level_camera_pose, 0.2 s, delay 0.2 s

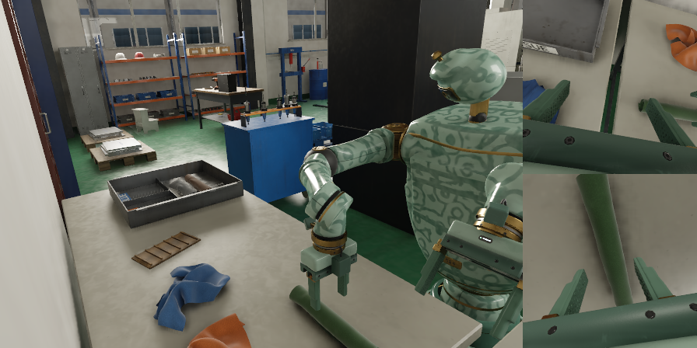R 111 485 601, 0 100 0, 85 0 52, 64. L 270 375 425, -57 75 -35, -52 0 85, 105. Base. Camera 570, -2 32 95, 100 7 0
R528621400500600500585500552064 L568594356443575465448500585105 B500500500

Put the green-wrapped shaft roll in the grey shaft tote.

R529622399500600500585500552064
